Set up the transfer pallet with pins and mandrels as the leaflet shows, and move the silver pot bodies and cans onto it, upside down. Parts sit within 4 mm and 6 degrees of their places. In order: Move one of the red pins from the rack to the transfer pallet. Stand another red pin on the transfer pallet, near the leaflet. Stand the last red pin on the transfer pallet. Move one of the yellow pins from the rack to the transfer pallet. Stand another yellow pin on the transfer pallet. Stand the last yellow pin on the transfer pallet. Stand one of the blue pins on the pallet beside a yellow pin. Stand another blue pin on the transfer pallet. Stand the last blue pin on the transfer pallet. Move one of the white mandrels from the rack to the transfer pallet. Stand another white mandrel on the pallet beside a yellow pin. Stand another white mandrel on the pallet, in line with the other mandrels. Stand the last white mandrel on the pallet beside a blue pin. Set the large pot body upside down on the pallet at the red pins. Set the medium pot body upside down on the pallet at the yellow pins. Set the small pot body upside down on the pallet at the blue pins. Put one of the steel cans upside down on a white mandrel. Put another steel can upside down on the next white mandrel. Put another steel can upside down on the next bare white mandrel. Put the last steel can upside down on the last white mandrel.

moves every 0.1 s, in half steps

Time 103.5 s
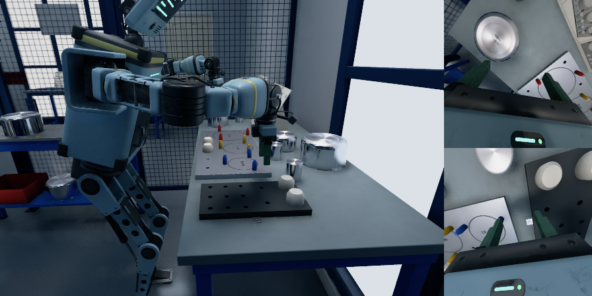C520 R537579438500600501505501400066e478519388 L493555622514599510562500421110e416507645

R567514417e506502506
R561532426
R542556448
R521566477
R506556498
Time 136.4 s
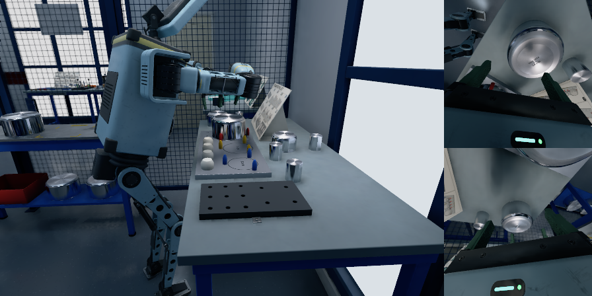C520 R506561610477590536417501445107e529522513 L485569639512598484583499556107e406502662

R471522600511514509500 L491512593502510504500e486504503
R475536588509512508500 L491512589502512504500
R485552557507508504500 L494510577503510502500
R494558525 L495508561503508502500
R500540507e497516501 L497504536
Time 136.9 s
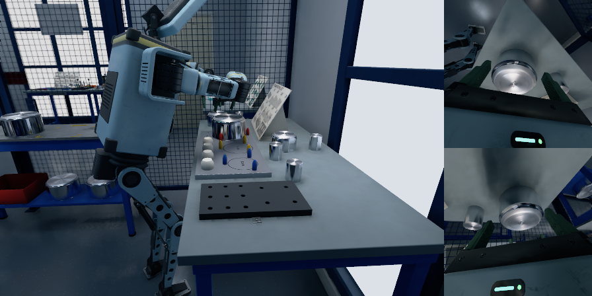C520 R501573626476587543413500451107e519529526 L483572659508599485587500549107e404504663

R502516501503500499500e502502497 L499500513
hold
L502498501
hold
hold
R500500500
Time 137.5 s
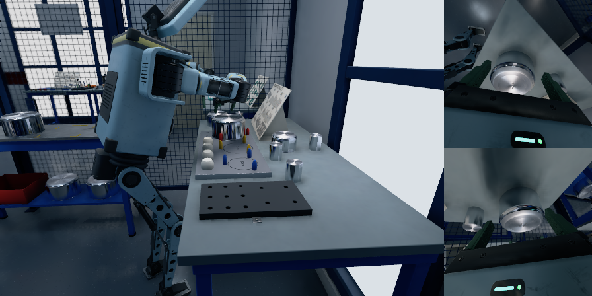C520 R501574626476587544413500451107e519529526 L483572660508599485587500549107e404505663

hold
R500504500500500500482 L500504500500500500483
R497526501 L501526498
R495548504 L502548497
R495556504 L500556496
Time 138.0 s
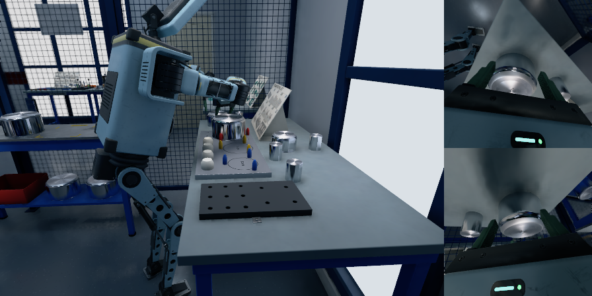C520 R500580627476587543413500451089e518532526 L484579659508599485587500549090e405507663

R494548506 L502548497
R491530511 L505530489
R489510517 L510510480
R490498520 L510500480
R488500519 L511498483
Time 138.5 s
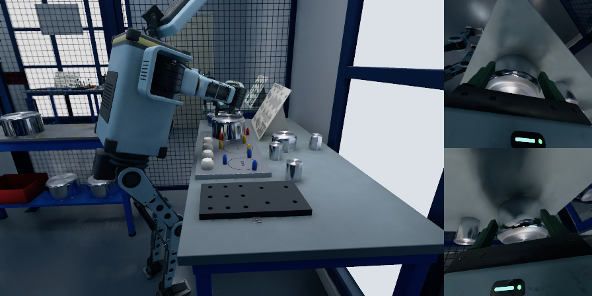C520 R499586629477587543413500451090e514535529 L485584657507599487587500549091e407510663

R487498518 L512498481
R485498517 L513500480
R485498517503500502500
hold
L511500479
hold
